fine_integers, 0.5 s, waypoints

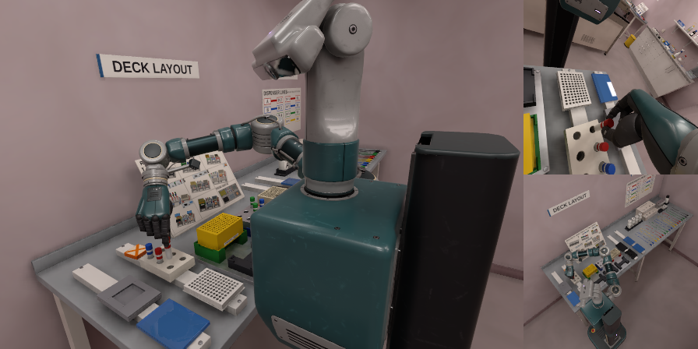R 477 -21 131, 0 0 -100, -70 72 0, 4, tips 15 32 124, 16 59 125, 6 44 67, -10 40 59, -21 40 53. Base. Camera -66 356 489, 52 -80 -30, -84 -54 -4
47691,-2056,13056,-11792,29094,-18,427,1541,3229,12412,1595,5936,12537,623,4375,6658,-967,3997,5885,-2126,4031,5339,0,0,0

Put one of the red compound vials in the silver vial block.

47677,-2425,14402,-11792,29100,-24,0,1678,4570,11996,1760,4512,12038,627,4431,6274,-1017,4143,5648,-2130,4138,5105,-3,-21,1
